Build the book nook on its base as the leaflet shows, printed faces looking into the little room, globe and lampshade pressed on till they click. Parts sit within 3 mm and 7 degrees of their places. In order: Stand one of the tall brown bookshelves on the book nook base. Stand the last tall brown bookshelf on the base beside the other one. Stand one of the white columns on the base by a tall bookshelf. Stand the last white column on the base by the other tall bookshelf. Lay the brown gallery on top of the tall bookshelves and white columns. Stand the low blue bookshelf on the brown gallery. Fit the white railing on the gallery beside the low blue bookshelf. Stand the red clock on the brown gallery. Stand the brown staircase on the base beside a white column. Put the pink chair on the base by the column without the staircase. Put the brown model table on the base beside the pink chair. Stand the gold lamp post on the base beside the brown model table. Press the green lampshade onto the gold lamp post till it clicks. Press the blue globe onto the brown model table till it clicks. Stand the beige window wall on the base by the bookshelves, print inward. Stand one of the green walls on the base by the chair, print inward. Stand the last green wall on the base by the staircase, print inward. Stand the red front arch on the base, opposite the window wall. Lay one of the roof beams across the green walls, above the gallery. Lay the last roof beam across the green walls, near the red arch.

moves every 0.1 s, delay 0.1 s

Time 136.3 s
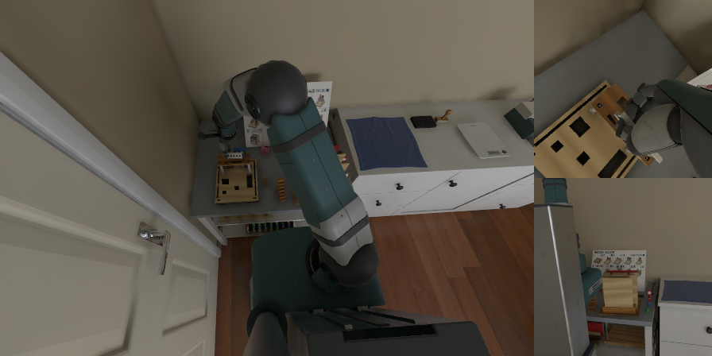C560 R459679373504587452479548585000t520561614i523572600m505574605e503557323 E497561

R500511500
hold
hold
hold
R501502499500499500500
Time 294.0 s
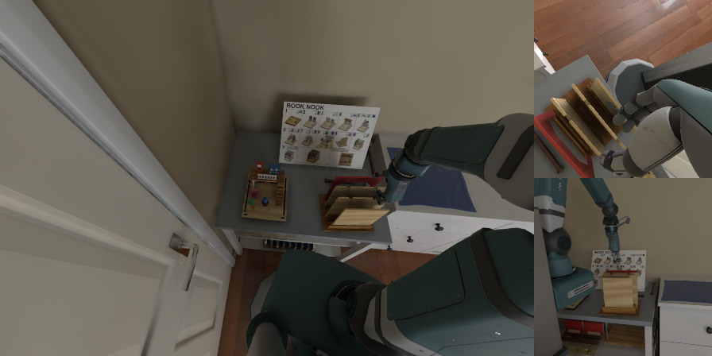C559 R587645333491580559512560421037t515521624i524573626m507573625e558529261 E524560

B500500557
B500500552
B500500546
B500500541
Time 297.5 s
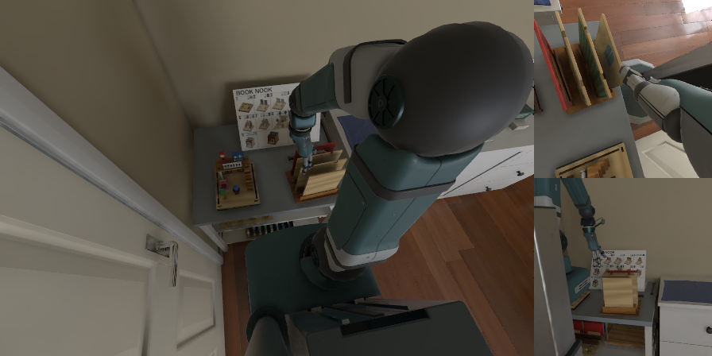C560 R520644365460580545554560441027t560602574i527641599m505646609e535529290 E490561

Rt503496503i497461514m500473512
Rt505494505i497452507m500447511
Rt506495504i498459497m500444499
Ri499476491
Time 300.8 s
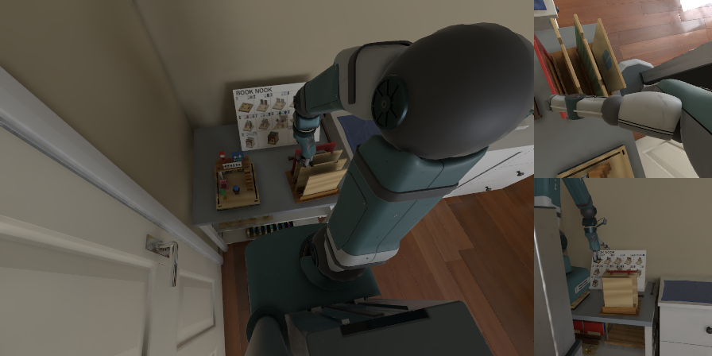C560 R525645365462580546551560438040t593517600i523570600m505572605e536528289 E490561

R545521493500516500500t493480501
R545524492500516500500
R542525492500515500500t493492504
R538524493500514500500t489495507
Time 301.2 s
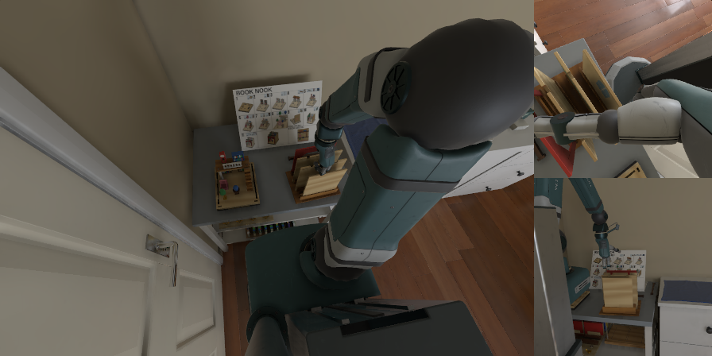C560 R544653362473580554536560429062t588494600i523570600m505572605e539529293 E490561

R529522495500511500500t488497508
R518519497500507500500t488498507
R509511499t488498506
Rt488498506
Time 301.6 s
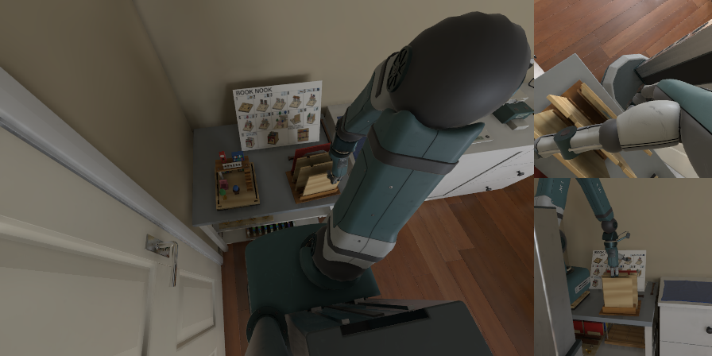C560 R557663360482580557524560424067t575489608i523570600m505572605e544532301 E490561

Rt486498506
Rt486498506
Rt495509504
Rt488516507
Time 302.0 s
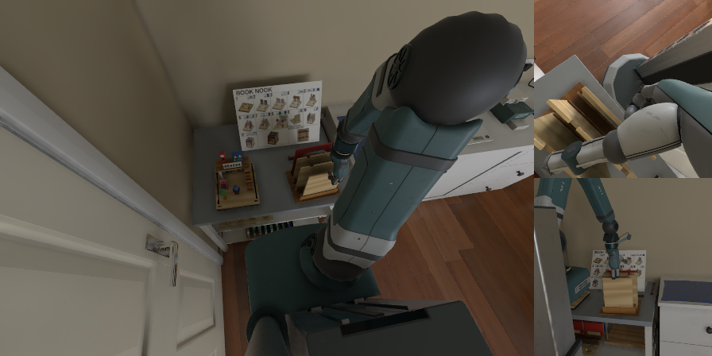C560 R558663360482580557524560424069t558487616i523570600m505572605e544532302 E490561

Rt487528508
Rt485526506
Rt486526503
Rt487526500
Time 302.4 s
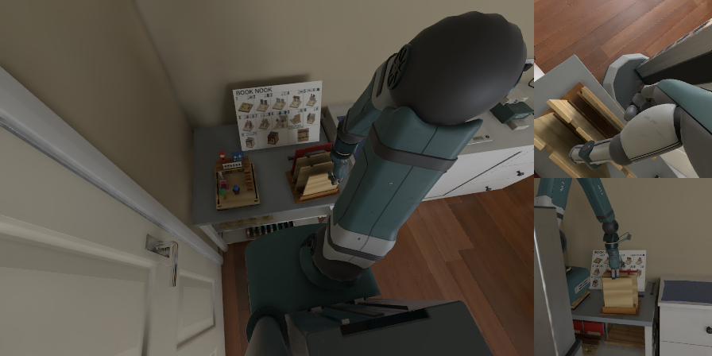C560 R558663360482580557524560424045t544511624i523570600m505572605e544532302 E490561

Rt487526497
Rt488522496
Rt489515496
Rt489508498
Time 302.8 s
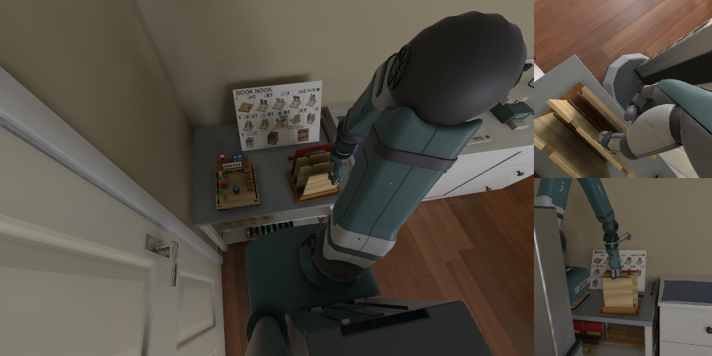C560 R558663360482580557524560424015t528541623i523570600m505572605e544532302 E490561

hold
hold
R499509500
R498518500
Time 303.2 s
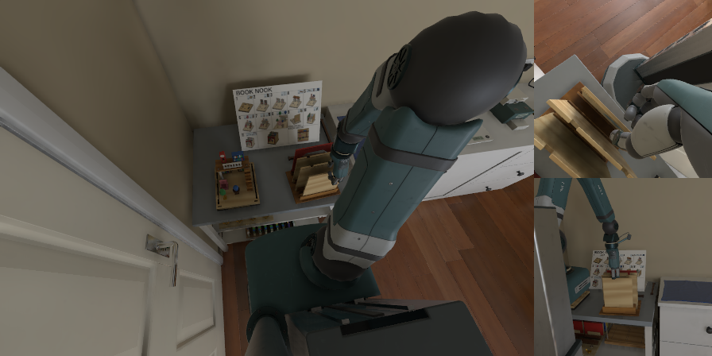C560 R558663360482580557524560424007t517549621i523570600m505572605e544532302 E490561

R498521500
R499518500
R500513499
R500509500
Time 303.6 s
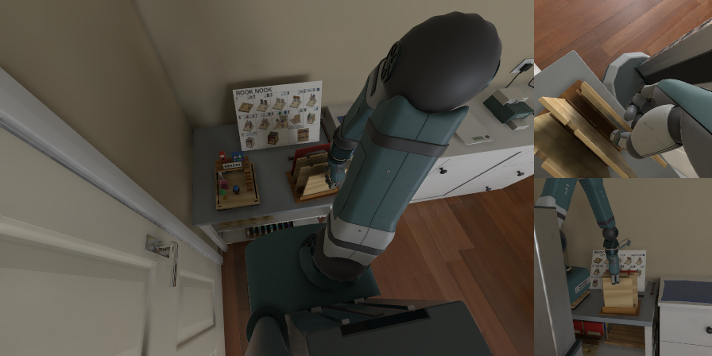C560 R557671360482580557524560424007t517549621i523570600m505572605e546535309 E490561

R500506501
R499504502
hold
R500500501
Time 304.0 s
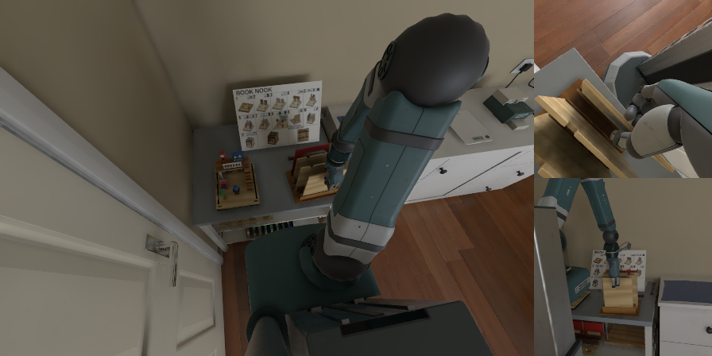C560 R557675360482580557524560424007t517549621i523570600m505572605e547537312 E490561

hold
hold
Rt502511494
Rt503513493
Rt503513493
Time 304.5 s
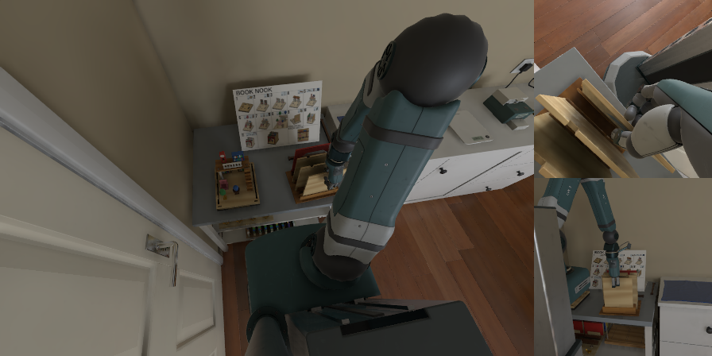C560 R557675361482580557524560424002t518554619i523570600m505572605e547537312 E490561

Rt503512492
Rt503512492
Ri500499500
Rt503510493
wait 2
R500495500
R500489500
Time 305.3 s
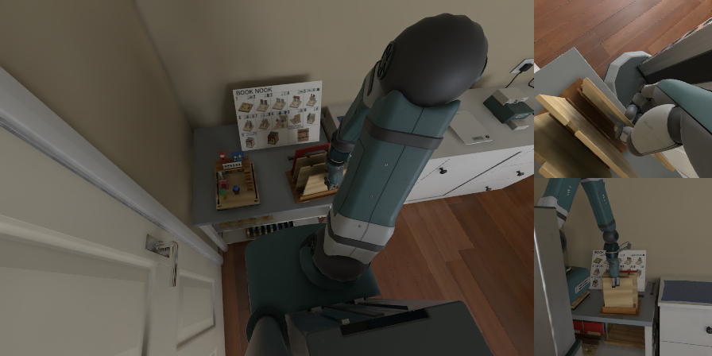C560 R557675361482580557524560424000t519558616i523571599m505574605e547537312 E490561

R500483500
R500479500
R500480500
R500483500
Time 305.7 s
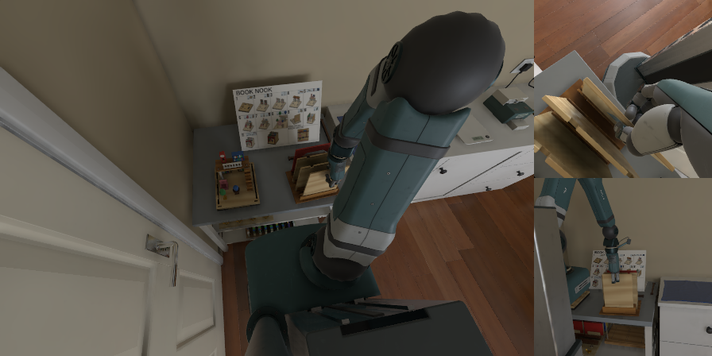C560 R557668361482580557524560424000t520558616i523571599m505574605e545534306 E490561

R500490500
R500496500
hold
hold
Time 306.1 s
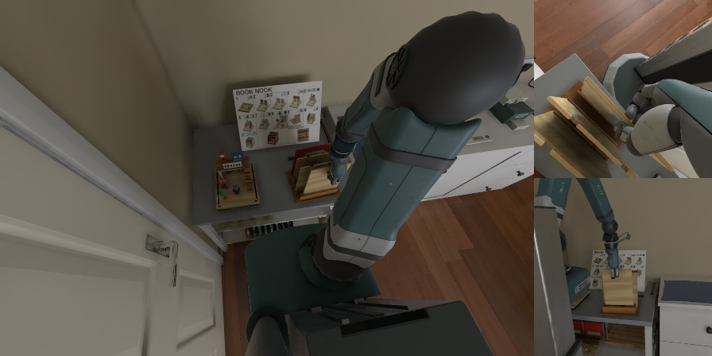C560 R557663360482580557524560424000t520558616i523571599m505574605e544532302 E490561

R500489500
R500476500
R499462500500498500500
R497452500500497500500
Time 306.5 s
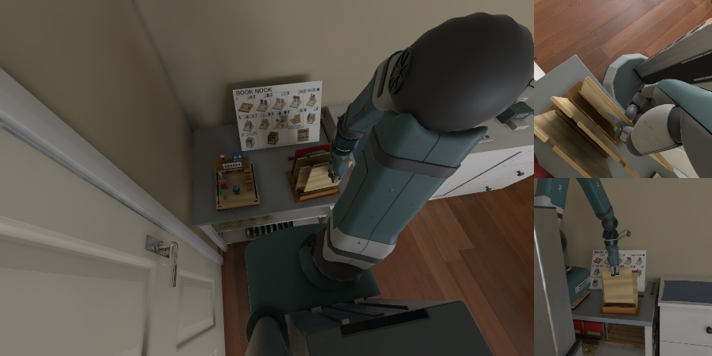C560 R557658360482580558524560424000t520558616i523571599m505574605e543530297 E490561

R493445500500494500500
R489443501500491500500
R483445502499485500500
R477451502499480500500
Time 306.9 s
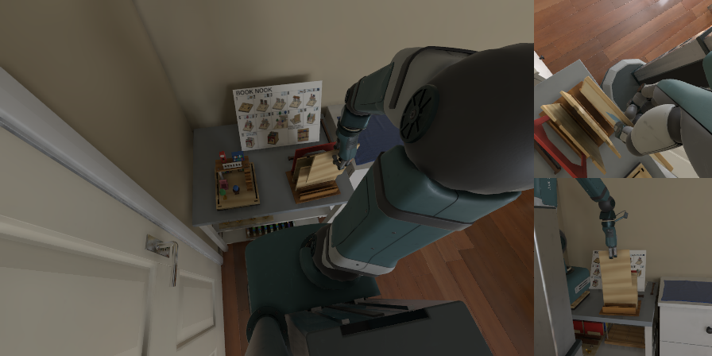C560 R554635361477580556530561426000t520558616i523571599m505574605e538527279 E490561

R473465502499477500500
R471479502500475500500
R471490502500474500500
R472496502500475500500
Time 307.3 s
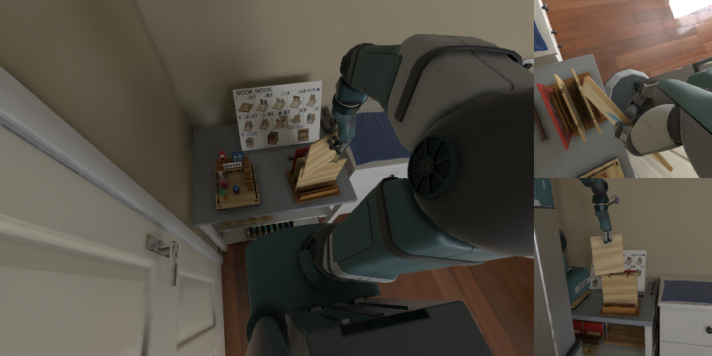C560 R542619361460580545552560440000t520559616i523571599m505574605e537527270 E490561

R472499502500475500500
R472500501500475500500
R472500501500475500500
R473499502500475500500
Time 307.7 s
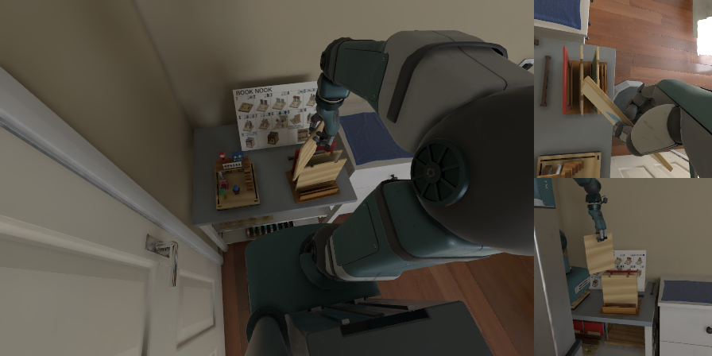C560 R529618361446580527571560464000t520559616i523571599m505574605e537527271 E490561

R473499503500475500500
R472500503500475500500
R473500504500476500500
R473499505500476500500
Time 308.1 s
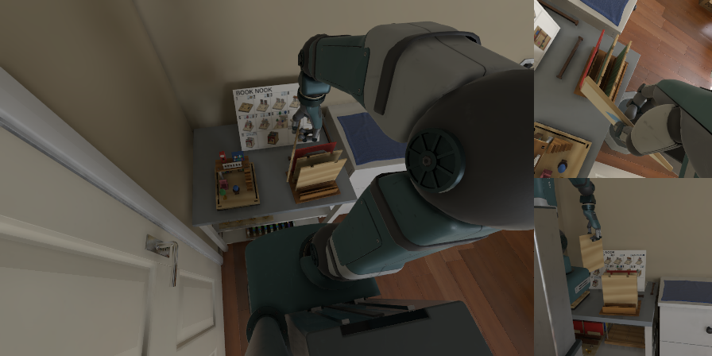C560 R516618361440580504580560493000t520559616i523571599m505574605e537527275 E490561

R473500507500475500500
R473500508500475500500
R473499510500476500500
R473499511500476500500
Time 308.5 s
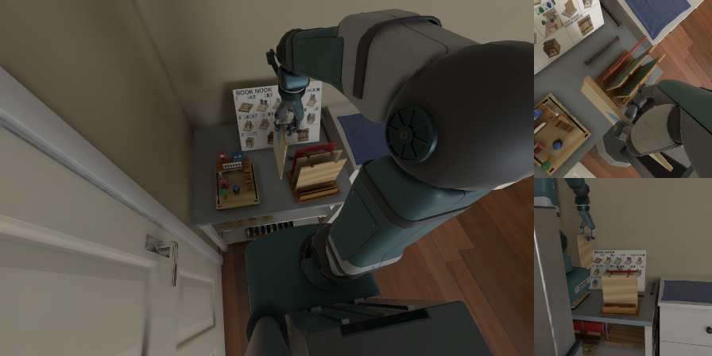C560 R504618363443580481577560523000t520559616i523571599m505574605e535527282 E490561

R474500513500475500500
R474500514500475500500
R473500516501476501500
R473500518501476501500
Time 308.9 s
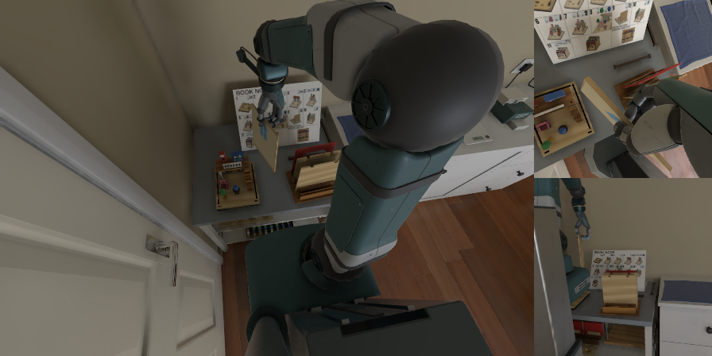C560 R492618367454579461562561549000t520559616i523571599m505574605e530529292 E490561

R473499520500476500500
R473499522500476500500
R473500523500475501500
R474500524500476501500
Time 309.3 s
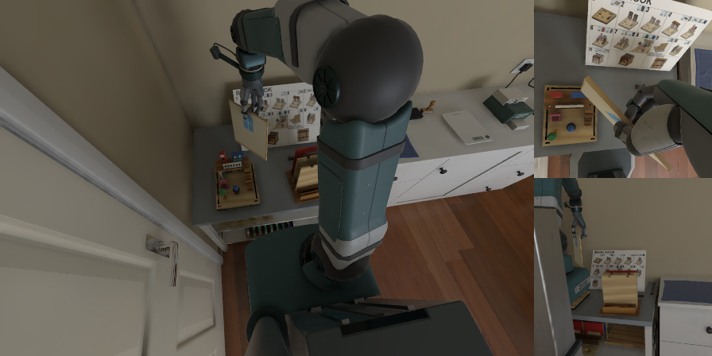C560 R481618375471579446540561569000t520559616i523571599m505574605e523534304 E490561

R473500525500476501500
R473502525500475501500
R473507525500476501500
R473515524500477501500
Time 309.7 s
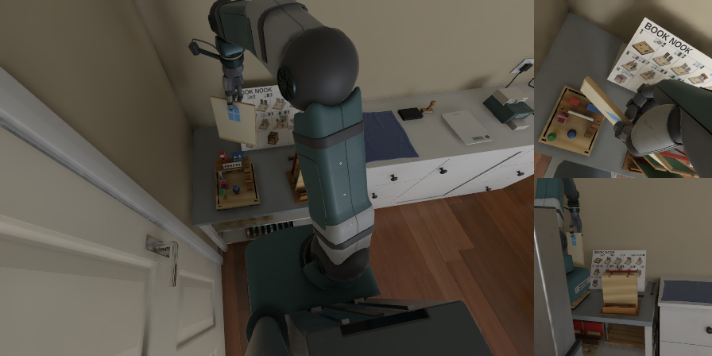C560 R470618386493579439511562578000t521559616i523571599m505574606e515543318 E490561

R477531521500479501500
R481547517500483501500
R489556509501490501500
R496559503501496501500
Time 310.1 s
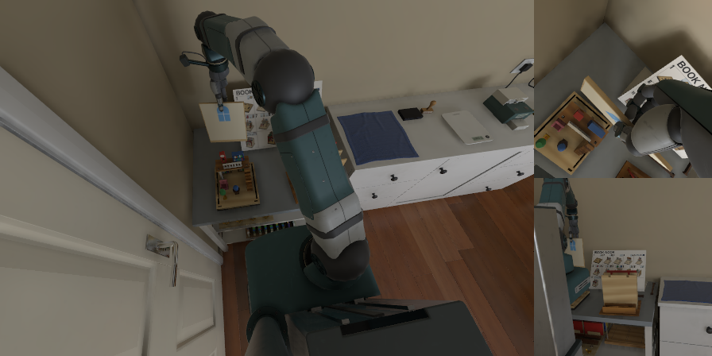C560 R460631395513578439485562577000t521559616i523571599m505574606e505556330 E490561

R500558499
R501555497
R502545493500500500500
R503533489
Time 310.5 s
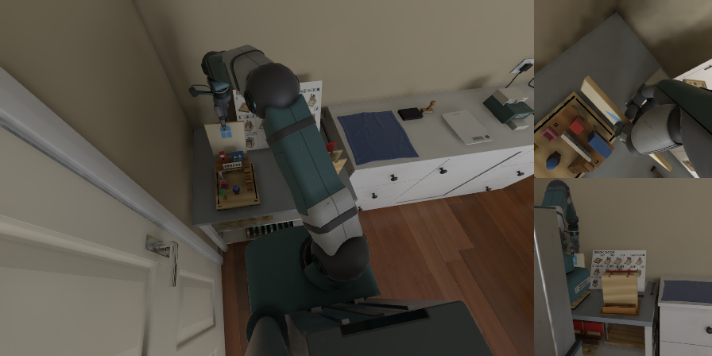C560 R459657395515578440482562576000t521559616i523572599m505574606e502564335 E490561

R503521486501499501500
R503511485
R502504491
R500501497500500500500
